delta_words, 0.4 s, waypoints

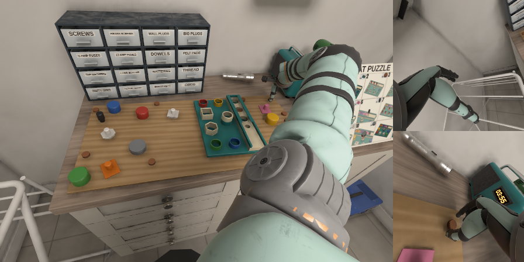R 389 463 702, 0 100 0, 38 0 93, 22, tips 13 16 105, 13 63 105, 5 37 62. L -470 122 32, 0 100 0, 78 0 -62, 81, tips 13 10 103, 18 -89 104, 3 -90 105. Base. Head -52 42. Camera 491, 5 71 70, 100 -7 0

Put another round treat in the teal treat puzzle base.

R down 8 near 1 close 12t500508500i500491500m500500500 L right 0 B500500500 E501500
